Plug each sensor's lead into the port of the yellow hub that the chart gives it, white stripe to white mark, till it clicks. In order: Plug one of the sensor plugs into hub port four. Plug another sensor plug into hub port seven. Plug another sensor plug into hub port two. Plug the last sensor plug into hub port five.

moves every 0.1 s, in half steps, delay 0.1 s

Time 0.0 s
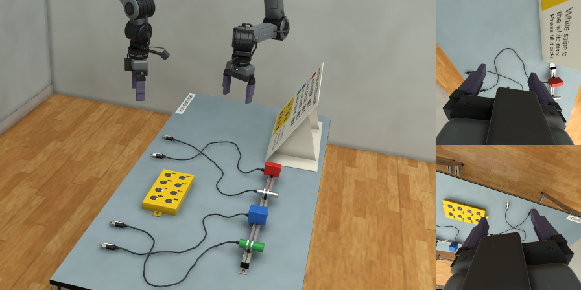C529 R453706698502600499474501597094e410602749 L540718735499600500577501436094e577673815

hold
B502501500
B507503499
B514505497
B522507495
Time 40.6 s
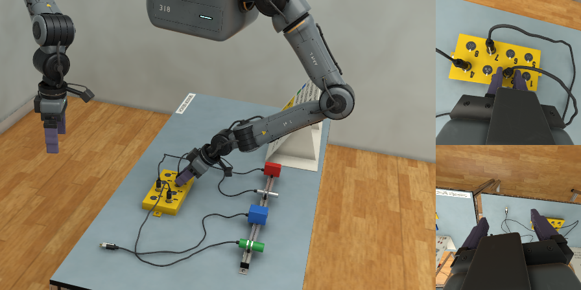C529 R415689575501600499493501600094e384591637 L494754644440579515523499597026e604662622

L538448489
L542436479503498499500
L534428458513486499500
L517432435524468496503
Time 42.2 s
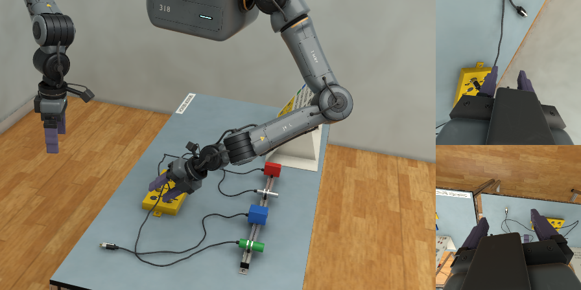C529 R415689575501600499493501600094e384591637 L477736592428568514431434469045e591665610

L446526432570434495500
L445532430570436495505e401548518
L445538434567438495500e380552535
L447546450563444495500e374538531
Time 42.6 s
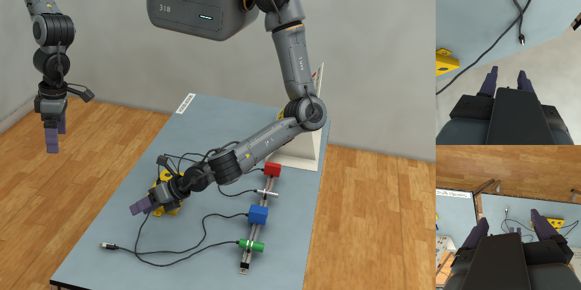C529 R415689575501600499493501600094e384591637 L465742577424564512460469414045e569675614

L454552461545460496497e386518511
L462550471527476498500e409502494
L476542485514488497500e436496493
L486532496504496498507e459496498
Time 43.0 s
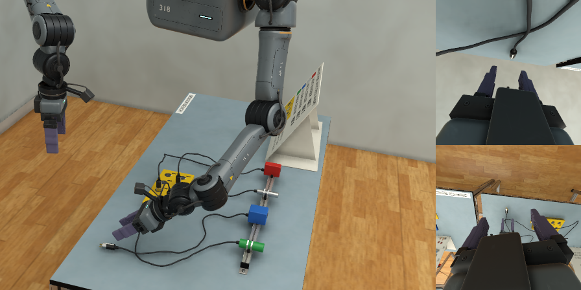C529 R415689575501600499493501600094e384591637 L455753569422562512484499401047e548677614

hold
L500506500
hold
hold
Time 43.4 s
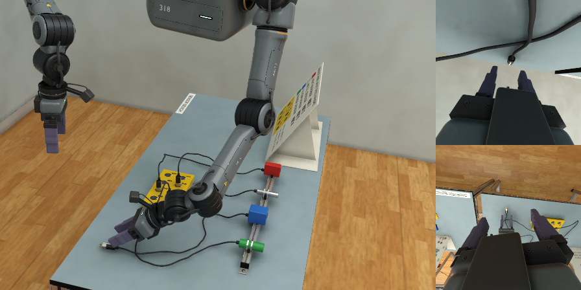C529 R415689575501600499493501600094e384591637 L454756569422562512485500401047e546676613

hold
L500500500
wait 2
L491512499500498500503
L483522501500496500492e469496500
L482524503e466494497
